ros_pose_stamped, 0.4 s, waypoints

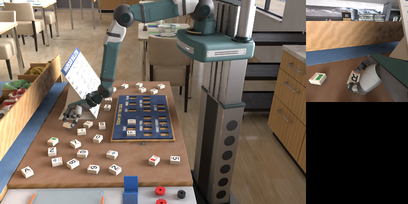R 684 -32 833, 49 45 -75, 68 -74 0, 21, tips 15 22 124, 15 71 125, 7 43 67. Base. Camera 635 1239 1540, -25 -86 -44, -96 27 2
pose: {position: {x: 0.6838, y: -0.0322, z: 0.8325}, orientation: {x: -0.872, y: -0.340, z: -0.329, w: 0.127}}
gripper: {position: 0.0205}
thumb: {thumb_x: 0.0154, thumb_y: 0.0216, thumb_z: 0.1241}
index: {index_x: 0.0153, index_y: 0.0709, index_z: 0.1253}
middle: {middle_x: 0.0067, middle_y: 0.0434, middle_z: 0.0672}
base: {forward: 0.0000, left: 0.0000, turn_left: 0.000}

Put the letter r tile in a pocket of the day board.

pose: {position: {x: 0.6453, y: -0.0213, z: 0.8725}, orientation: {x: -0.837, y: -0.529, z: -0.109, w: 0.086}}
gripper: {position: 0.0064}
thumb: {thumb_x: 0.0151, thumb_y: 0.0261, thumb_z: 0.1237}
index: {index_x: 0.0159, index_y: 0.0657, index_z: 0.1245}
middle: {middle_x: 0.0067, middle_y: 0.0435, middle_z: 0.0671}
base: {forward: 0.0003, left: 0.0000, turn_left: 0.000}
